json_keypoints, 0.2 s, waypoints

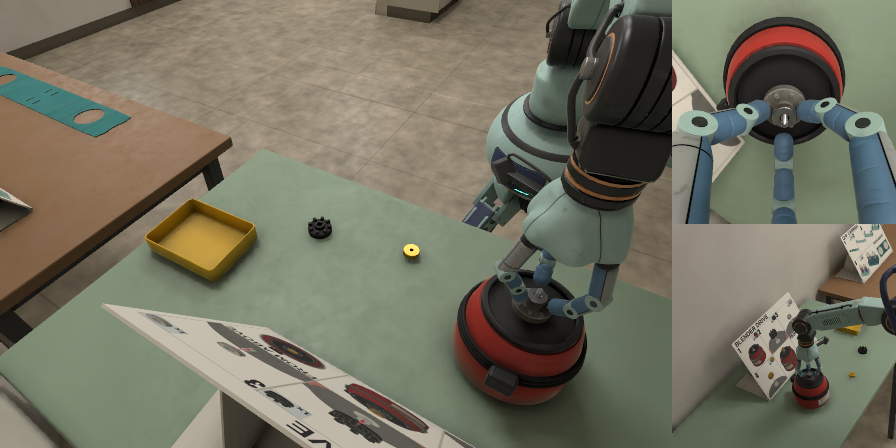R 472 302 152, 0 0 -100, -87 50 0, 28, tips 0 -22 146, 19 11 147, -19 11 147. Camera 804 402 537, -37 -60 -71, -83 56 -4
{"arm": {"points": [472.2, 302.1, 272.0, 492.7, 290.5, 151.9, 451.5, 314.3, 152.0], "thumb": [0.0, -22.1, 146.4], "index": [18.6, 10.8, 146.8], "middle": [-19.0, 10.7, 146.7]}}

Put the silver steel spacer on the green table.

{"arm": {"points": [472.2, 302.1, 266.8, 492.8, 290.5, 146.8, 451.5, 314.3, 146.9], "thumb": [0.0, -21.6, 146.5], "index": [18.9, 11.0, 146.9], "middle": [-19.3, 10.8, 146.8]}}
